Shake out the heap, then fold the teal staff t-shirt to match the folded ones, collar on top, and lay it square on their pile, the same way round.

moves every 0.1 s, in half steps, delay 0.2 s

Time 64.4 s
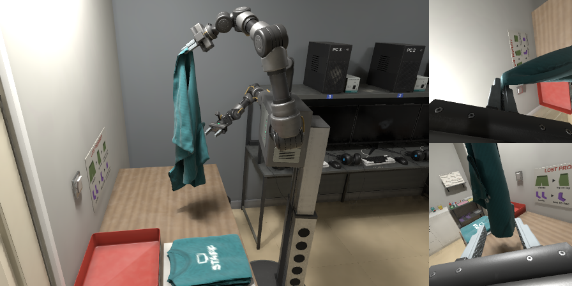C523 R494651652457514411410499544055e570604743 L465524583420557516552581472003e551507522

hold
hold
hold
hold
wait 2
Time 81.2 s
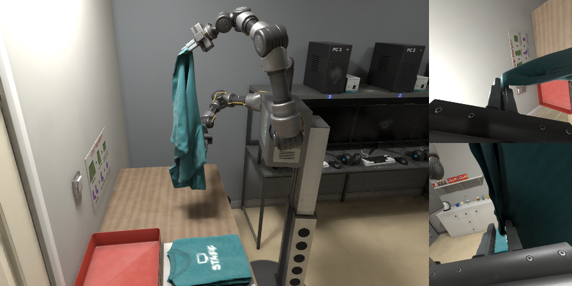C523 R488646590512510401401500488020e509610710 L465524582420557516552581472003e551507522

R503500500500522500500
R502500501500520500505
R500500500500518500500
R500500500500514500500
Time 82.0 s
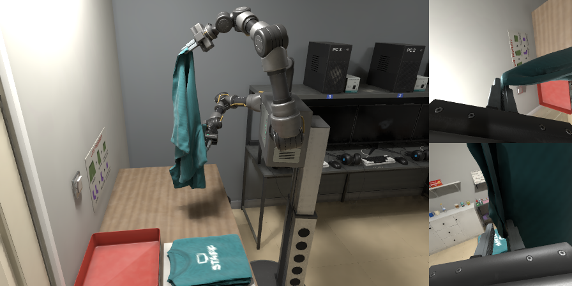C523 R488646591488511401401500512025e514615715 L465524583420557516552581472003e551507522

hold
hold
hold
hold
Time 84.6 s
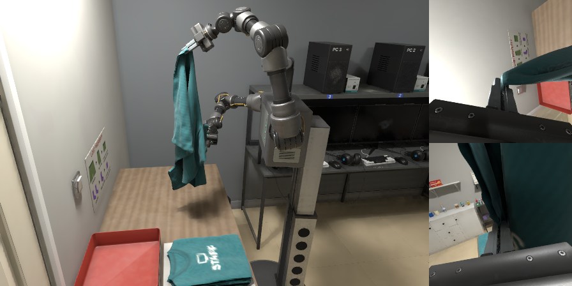C523 R488646591488511401401500512003e515615716 L465524582420558516552581472003e551507522

R494488566520500501500 L505514476509496487500
R493484576521500503500 L505518473510494485500
R493482581524500502500 L505522470512494484500
R492478583527500502500 L506526468513494482500
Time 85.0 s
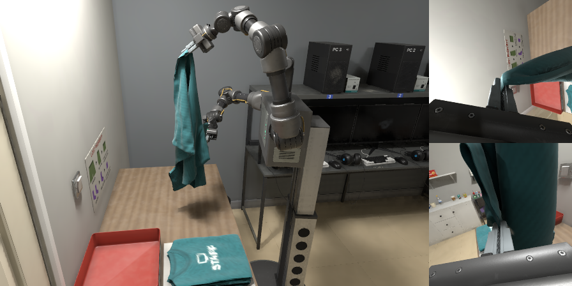C523 R487644603487522403401497513003e520606722 L465527578424563517559578478003e549507518

R492474583530500502500e557438536 L507528467513494482500
R490468582530500502500e553438527 L507534467513494482500
R490466579530502502500e550444522 L507536467514494481500
R487460579531502503500 L507540467514492478500
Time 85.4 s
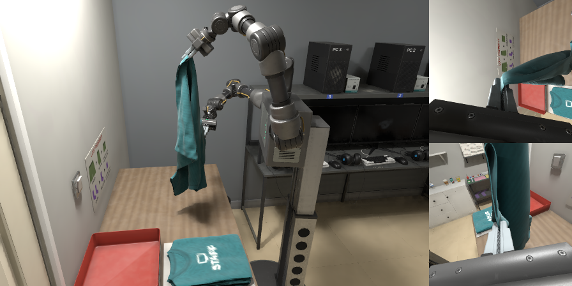C523 R486639620486539409401493512003e532595731 L466532572431570520569571487003e546509511

R487454573534500503500 L507542467513492479500
R487446568534500503500 L508548470505494478500
R486442562534502503500 L506552468499494480500
R485436561533502505500 L507556467496494480500
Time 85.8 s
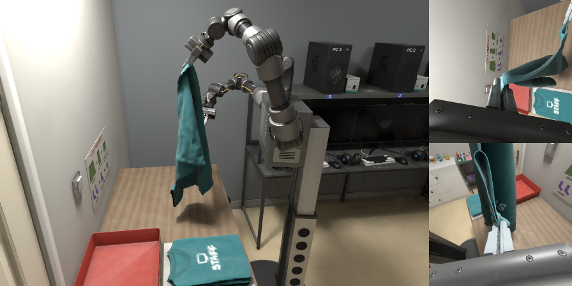C523 R483631636484558420401488511003e542584734 L468541565441577523579562497003e542512502

R484434558533502505500 L509558468494496482500e490508481
R488430551530500505500 L509560471496496483500e497504482
R489426546530500505500 L509562471497496482500
R492426543530502505500e502426470 L509564471497496482500
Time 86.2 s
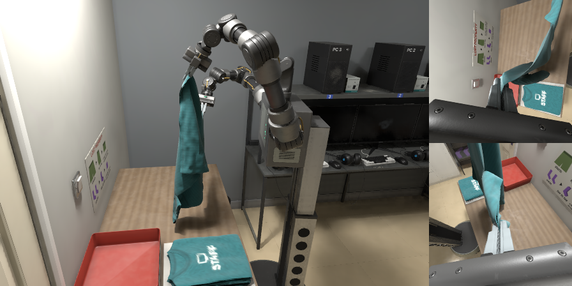C523 R480618648481574435402483510003e545573733 L469553559451585519586550498003e539514498

R490424542530502505500e503422466 L508564472496496483500
R490422539529502504500 L509566474495496485500
R488420535527502502500 L510566477496496483500
R491418532527500502500 L510566479497496485500
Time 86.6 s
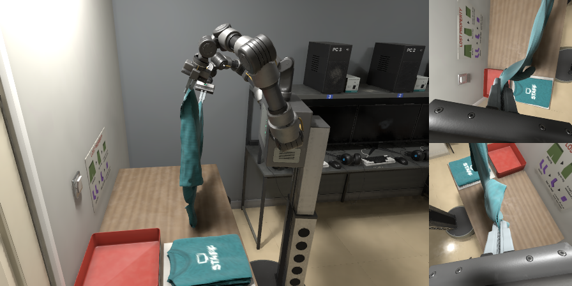C523 R479603658478584451403478507003e546559728 L471566553461591515592540500003e536517494

R492418528526500504500 L510566479497496485500
R492420522526502504500e515412436 L509560481498498487500
R494424519523502504500e520412430 L509556481498498487500
R495436515519500503500e515430439 L507546485498498490500
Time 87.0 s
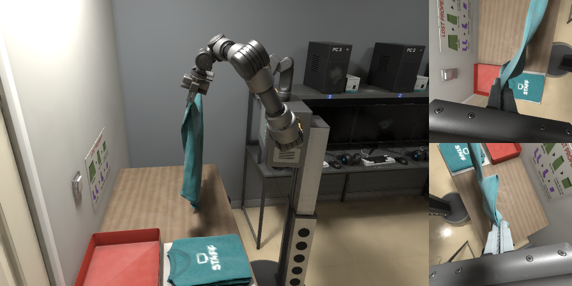C523 R477587664476591466403476504003e546545719 L472580549470595512595530501003e530521489

R496454507513500503500e511452454 L506536490498498493500
R496474505509500502500 L501520498498498496500
hold
hold
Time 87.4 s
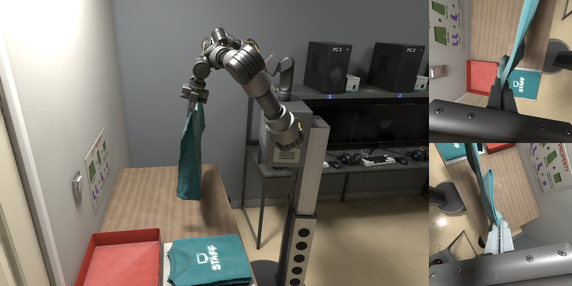C523 R476575666474594478404474502003e549530707 L474589546476596510597524502003e526525487

L502498501
hold
hold
hold
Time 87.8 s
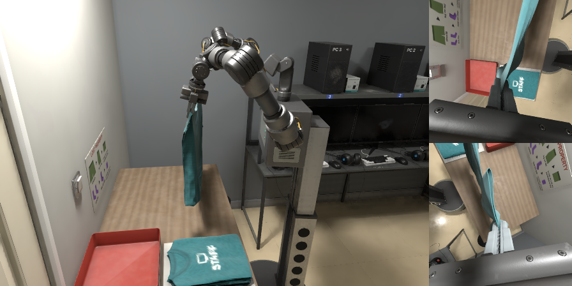C523 R476575667474594479404474501003e550529706 L473589547476597510597524502003e525525487

R501498496 L501498496
R501498498
hold
hold
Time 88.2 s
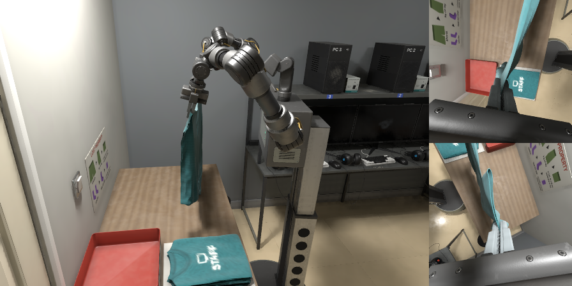C523 R476574667474594479404474501003e550529706 L474589546476597510597524502003e526525487

hold
hold
hold
hold
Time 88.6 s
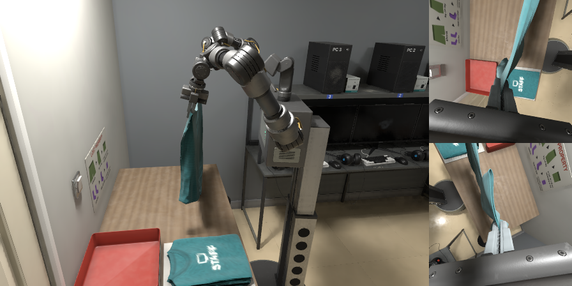C523 R476574667474594479404474501003e550529706 L474589546476597510597524502003e526525487

hold
hold
hold
hold
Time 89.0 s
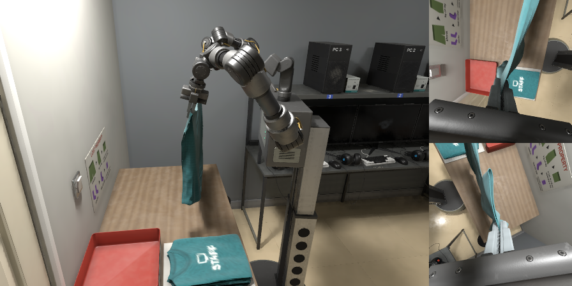C523 R476574667474594479404474501003e550529706 L474589546476597510597524502003e526525487

hold
hold
hold
hold
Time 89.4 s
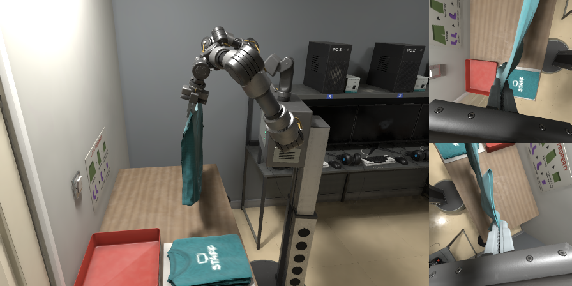C523 R476574667474594479404474501003e550529706 L474589546476597510597524502003e526525487

hold
hold
hold
hold
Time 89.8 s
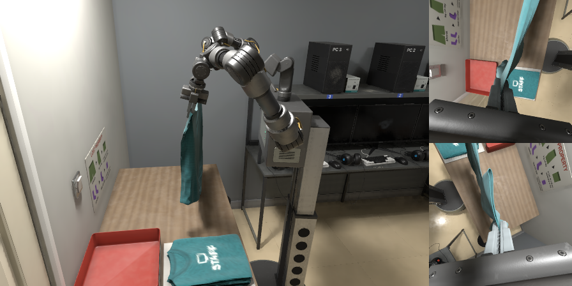C523 R476574667474594479404474501003e550529706 L474589546476597510597524502003e526525487

hold
hold
hold
hold
hold
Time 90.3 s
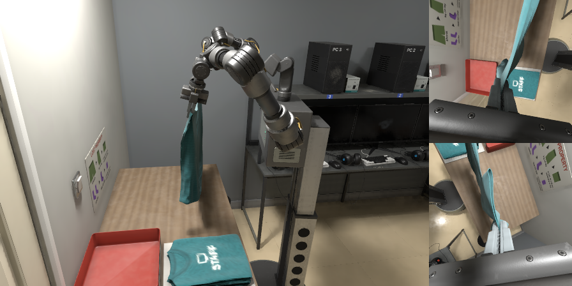C523 R476574667474594479404474501003e550529706 L474589546476597510597524502003e526525487

hold
hold
hold
hold
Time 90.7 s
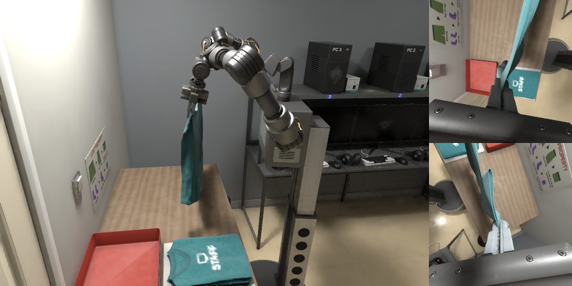C523 R476574667474594479404474501003e550529706 L474589546476597510597524502003e526525487

hold
R501490493500500503500 L501496493
R500478487499502507500 L500494487497500503500
R501464477501502511500 L500490479496500505500
R502454470501502514500 L502488473495502506500
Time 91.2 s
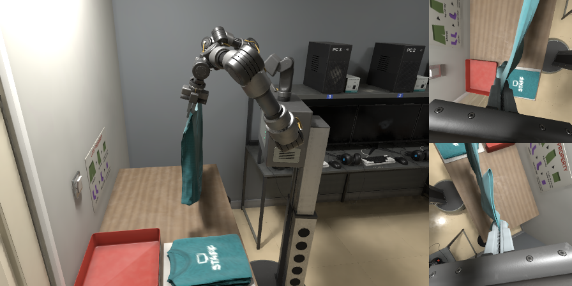C523 R476574666473594479404473501003e550529705 L474589546476597510597524502003e526525487

R502446464500504516500 L503486469493502508500
R503444463498504517500 L503486466495500509500
R502442464500504518500 L502486464495500509500
R500444463500504518500 L502486467493500508500e527492484
